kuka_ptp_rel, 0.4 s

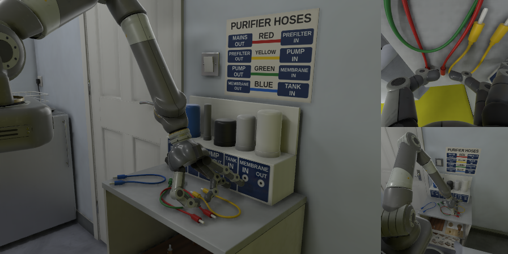R joints -27 53 -34 124 15 5 -13, 502 -151 28, 11 -42 -90, 99 5 10, 18, tips 0 -22 157, 30 124 157, 0 20 160, -30 125 157. Torso joints 830. Camera 40 -728 394, 57 79 -21, 81 -59 0

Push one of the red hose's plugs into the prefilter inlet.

PTP_REL {A1 1.22, A2 2.49, A3 1.73, A4 -1.12, A5 0.68, A6 -1.71, A7 0.83}
GRIP(17.8)
